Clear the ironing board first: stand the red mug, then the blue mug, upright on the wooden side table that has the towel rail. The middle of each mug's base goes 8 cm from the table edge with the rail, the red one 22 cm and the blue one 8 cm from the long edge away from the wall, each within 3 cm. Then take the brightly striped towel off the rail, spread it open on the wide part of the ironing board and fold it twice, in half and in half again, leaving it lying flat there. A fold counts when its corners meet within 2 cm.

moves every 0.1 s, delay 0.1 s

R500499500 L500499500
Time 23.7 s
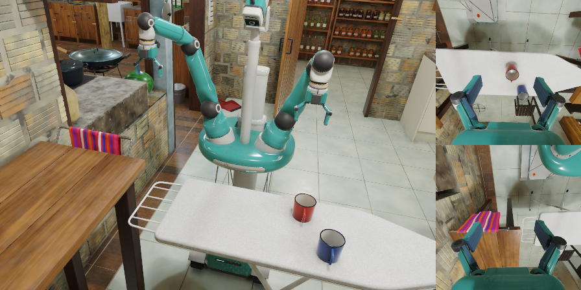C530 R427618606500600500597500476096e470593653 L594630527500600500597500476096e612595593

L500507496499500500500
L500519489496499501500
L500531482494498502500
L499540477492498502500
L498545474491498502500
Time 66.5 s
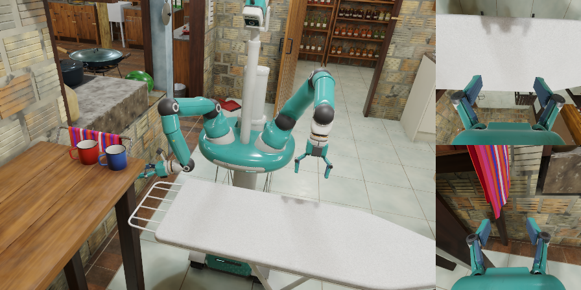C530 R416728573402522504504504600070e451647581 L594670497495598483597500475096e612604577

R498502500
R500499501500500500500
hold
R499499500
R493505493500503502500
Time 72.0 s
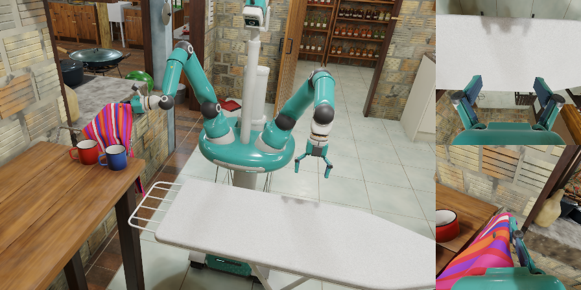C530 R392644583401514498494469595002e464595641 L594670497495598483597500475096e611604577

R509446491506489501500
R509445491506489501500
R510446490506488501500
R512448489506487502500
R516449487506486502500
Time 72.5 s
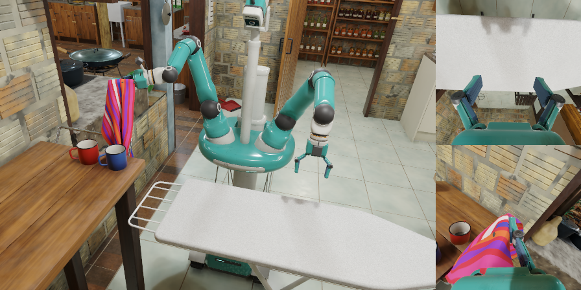C530 R397615577403514480476458588002e471593658 L594670497495598483597500475096e611604577

R524454483505483502500
R531460479504481502500
R537468476504479502500
R541475473504478502500
R545483472503478502500
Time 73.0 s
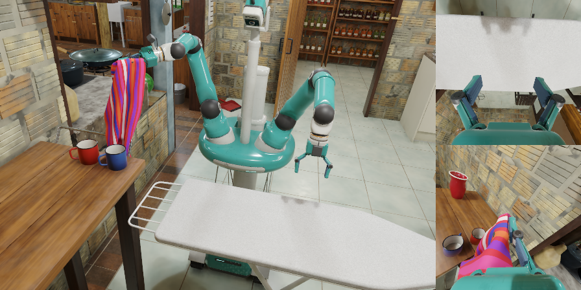C530 R412592567414514451451450571002e472595666 L594670497495598483597500475096e611604577

R547488471502478502500
R548491471501478502500
R548492471501478501500
R548493470502480501500
R548495470502482501500
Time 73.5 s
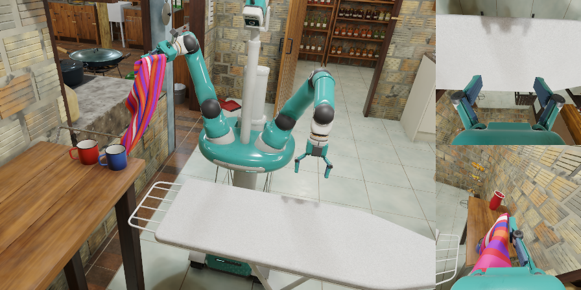C530 R438585552440513421429445545002e469596667 L594670497495598483597500475096e611604577

R547497469501484501500
R547498469501485500500
R547500469501487500500
R546502469501489500500
R545503468500491500500
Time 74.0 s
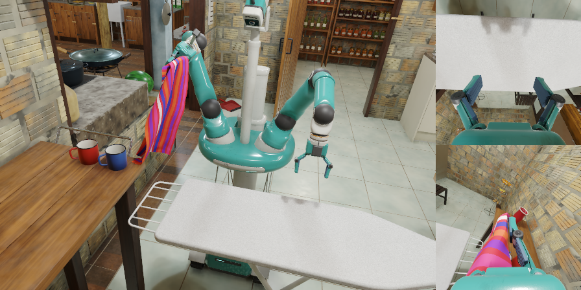C530 R464583536464515408420443522002e469594657 L594670497495598483597500475096e611604577

R545503468500492500500
R545503469500492500500
R544503469500492500500
R544503469500492500500
R545504469501492500500
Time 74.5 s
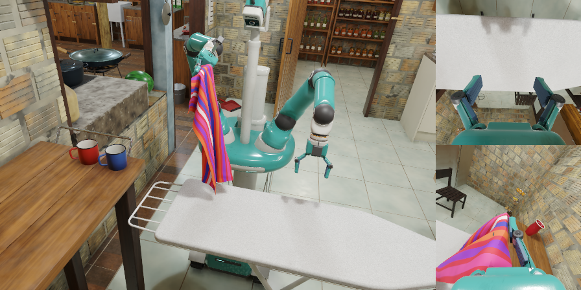C530 R489586518479516404418443509002e476591640 L594670497495598483597500475096e611604577

R545503470501492500500
R544503470500492500500
R542503471500493500500
R538502474500493500500
R533501478499494500500
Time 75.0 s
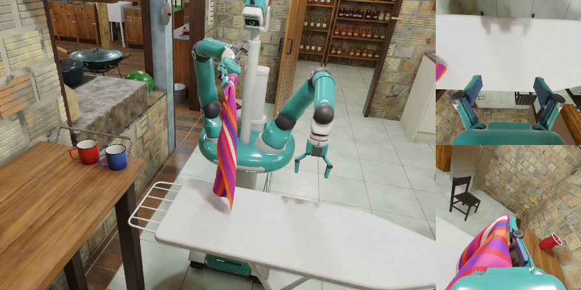C530 R513588501492518402418443496002e487592622 L594670497495598483597500475096e612604577

R528501481499495500500
R523501485500496500500
R518500489500497499500
R510499495500498500500
hold
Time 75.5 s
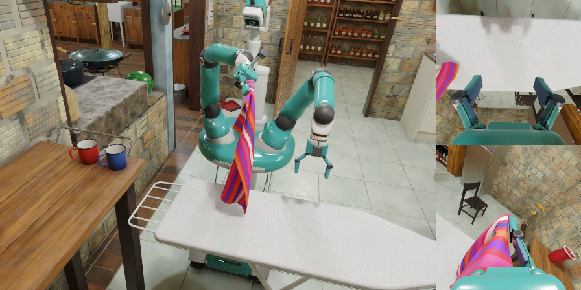C530 R528590491500517402418444490002e496596611 L594670497495598483597500475096e611604577

hold
hold
hold
hold
hold
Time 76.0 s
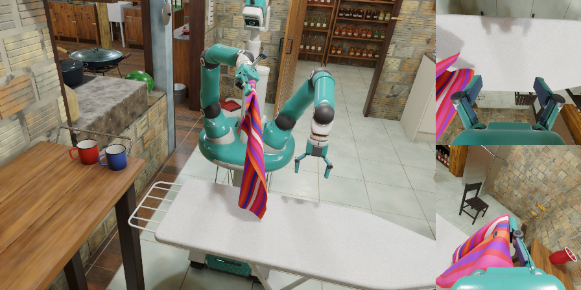C530 R529590491501517402418443489002e496596611 L594670497495598483597500475096e611604577

hold
hold
hold
hold
hold
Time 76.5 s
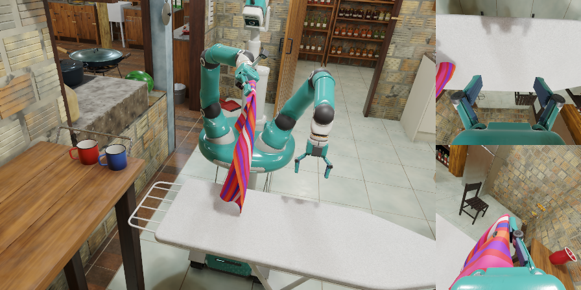C530 R529590491501517402418443489002e496596611 L594670497495598483597500475096e611604577

hold
R494511502500501500500
R488525504500502501500
R482533505500503502500
R478535506501504503500
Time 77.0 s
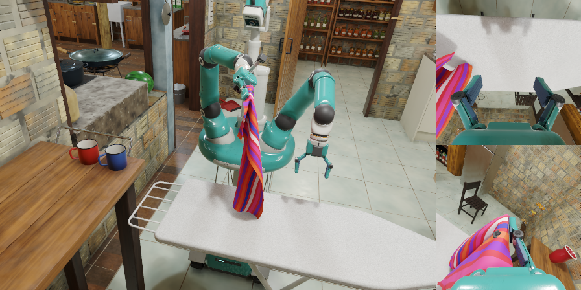C530 R526595492500517401419443490002e494595612 L594670497495598483597501475096e611604577

R476535508502503503500
R473533508502503502500 L499499501500501500500
R471532509502504502500 L490503503500504500500
R471532509503504502500 L480508504500509500500
R471532508503504501500 L471511505500513500500
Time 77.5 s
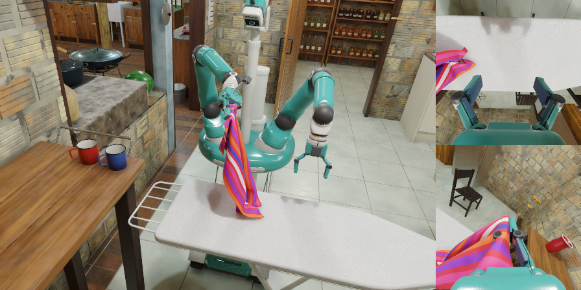C530 R512615495492519402421439494002e486594617 L593671497495598483596501473096e611604577

R470532508502504502500 L465513507500515500500
R470531508502503502500 L465514507499515500500
R471530509502503502500 L468513507499514500500
R475527508502503502500 L472511506500512500500
R478524507502503501500 L476509505500510501500
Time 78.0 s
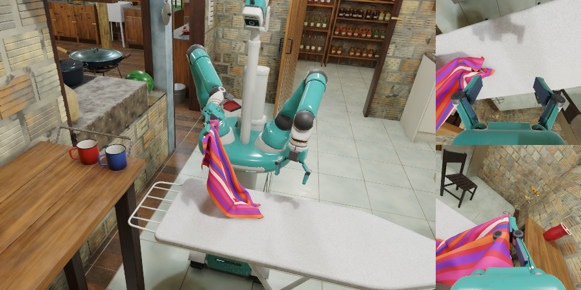C530 R496633499486522404423437497002e480595619 L575678500491598485586500448096e606604574

R482519505502503501500 L481507504500509501500
R487514505 L486505503500507500500
R493507503 L493502502
L498499501
L500498501
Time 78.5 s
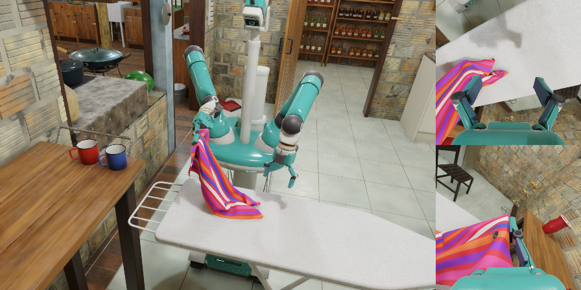C530 R487643502482524405424436498002e477596618 L566682501489598486578500437096e602605572

hold
hold
hold
hold
hold
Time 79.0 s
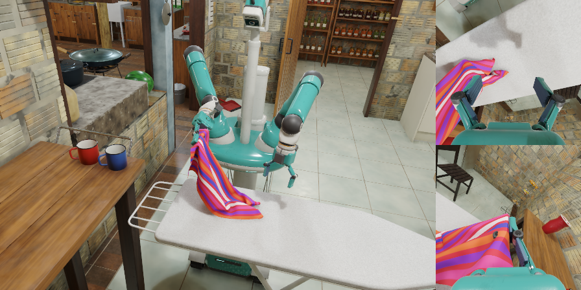C530 R487642502482524405424436498002e477596618 L565682502489598486578500437096e602605572

hold
hold
hold
L494505496499496501460
L488512491499491501460
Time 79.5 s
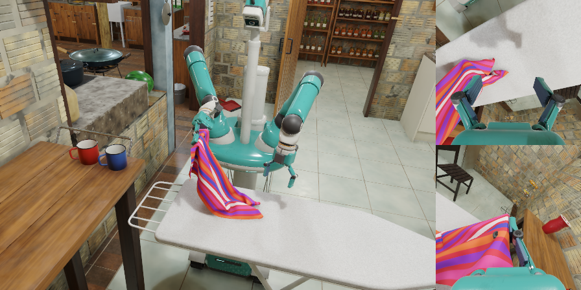C530 R487642502482524405424436498002e477596618 L566682502489598486578500437096e602605572

L483518487498488501460
L481521485497486502460
L482520487497486502462
L484517488498488501500
L486514490498490501500
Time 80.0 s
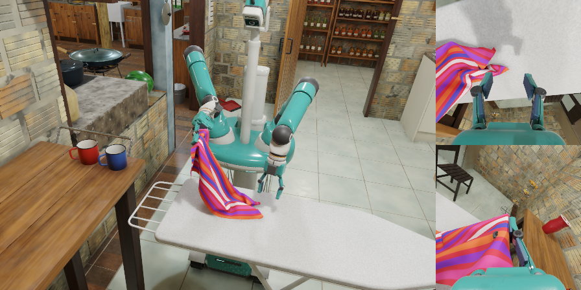C530 R487642502482524405424436498002e477596618 L557692495490598480590500456054e595610565

L489511492498492501500
L494505496498495501500
hold
hold
hold
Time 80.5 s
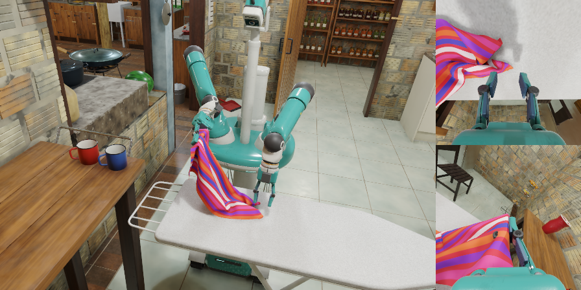C530 R487642502482524405424436498002e477596618 L552698491492597477595500467044e591614562

L500499500
hold
hold
hold
hold
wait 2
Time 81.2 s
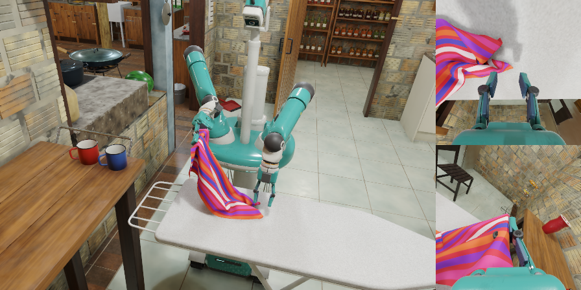C530 R487642502482524405424436498002e477596618 L552698491491597477594500467044e591614562

L500501500500496500488
L500505499500491500500
L500508498500487500500
L500508497500485500500
L499508498500486500500
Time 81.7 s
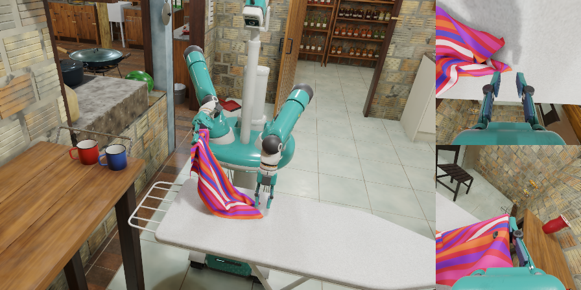C530 R487642502482524405424436498002e477596618 L552701490495597476598501482032e590615561

L499508498500487500500
L500511497500490500500
L500514497500493500500
L500514497
L500512497
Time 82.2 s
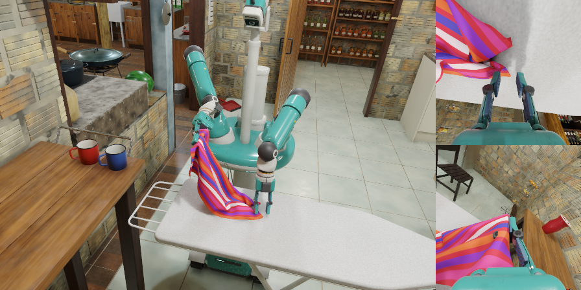C530 R487642502482524405424436498002e477596618 L552708488500597476600501501032e587619557

L500506498
hold
hold
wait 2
L501501501500500500468
hold
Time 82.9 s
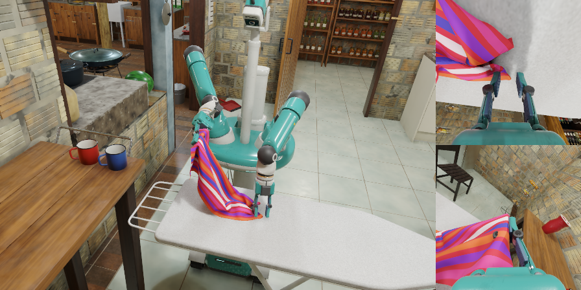C530 R487642502482524405424436498002e477596618 L552710487499597476600501501032e587621556

hold
L501501500
hold
hold
L501501501
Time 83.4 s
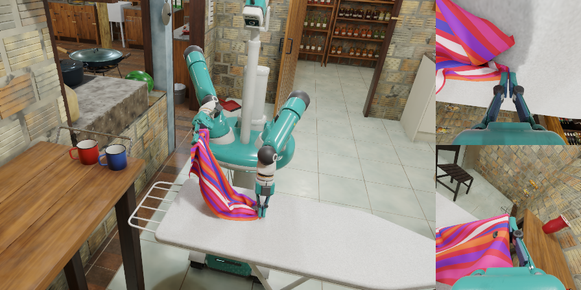C530 R487642502482524405424436498002e477596618 L552710487499597475600501501002e587621556

L501502501
hold
hold
hold
hold
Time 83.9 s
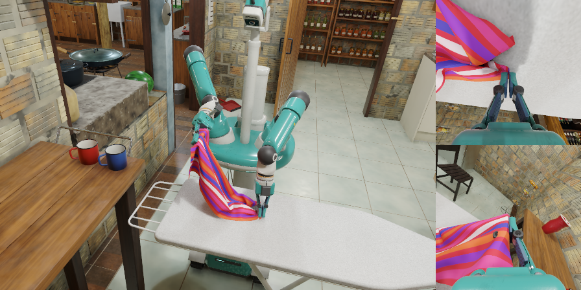C530 R487642502482524405424436498002e477596618 L552710487499597475600501501002e587621556

hold
hold
hold
hold
hold
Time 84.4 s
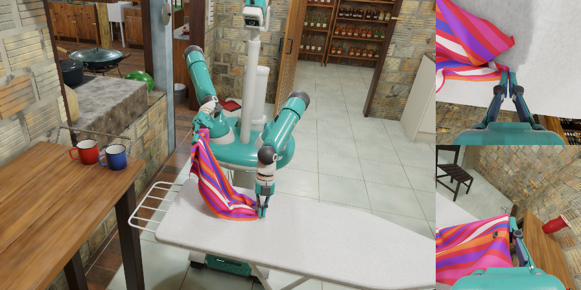C530 R487642502482524405424436498002e477596618 L552710487499597475600501501002e587621556

hold
R504507501501500501500 L510493495498502499500
R509516503502501501500 L520483490496505499500
R513523504503501500500 L527475486495507500500
R516526505504500500500 L531472484494508500500
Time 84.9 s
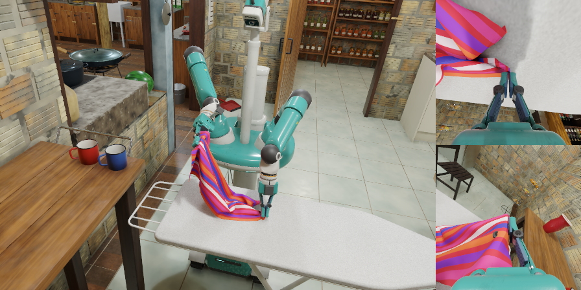C530 R489646502481526405424435498002e478596616 L556707485499596472600500498002e590619557

R517530506504500500500 L535475481493508500500
R518533506504501500500 L538481479493507500500
R519535505504501500500 L540489478493505500500
R520536506505500500500 L541496478494504501500
R519536507505500499500 L541503478495504501500
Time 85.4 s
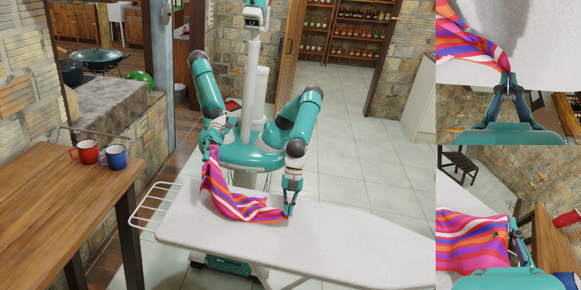C530 R498664505480532408424435494002e483599607 L575696475494592462599500484002e602616560

R519536506505500499500 L541506478495503501500
R520536506505500500500 L541508478495502500500
R520535506504501500500 L540508479495502500500
R519534506504501500500 L539508480495502501500
R517532506505500500500 L537507480495502501500
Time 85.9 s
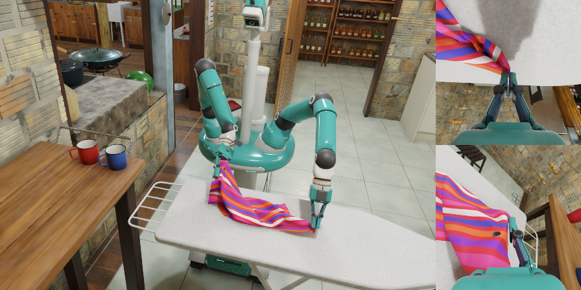C530 R509684508479540411423437489002e492605596 L598700463491588454598499479002e612623556

R515528505504500500500 L533507482496502501500
R513524504503500500500 L528505485496501500500
R511519504503500500500 L522503489497501500500
R508514503 L517502492498501500500
R505507502 L509501496
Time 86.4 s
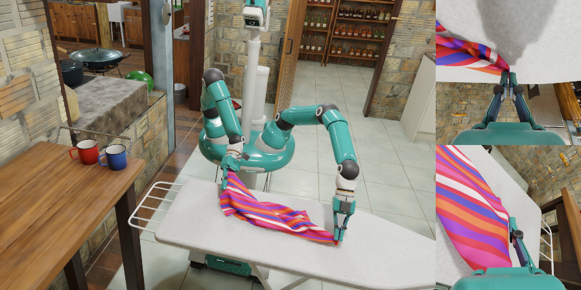C530 R517700511479546414423437485002e500612587 L615704454488585448597499476002e618633552

L503499499499500500500
hold
hold
hold
L500499500
